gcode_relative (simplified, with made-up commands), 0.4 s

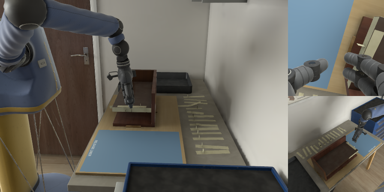R 664 -262 180, 13 4 -99, -20 98 1, 27, tips 0 -26 176, 15 24 178, -15 24 178. Base. Camera 815 -1462 649, -6 94 -34, 100 7 0

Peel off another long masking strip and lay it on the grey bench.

G91 G1 X-80.7 Y46.7 Z5.3 A-3.7 B-1.4 C12.2 S27.3
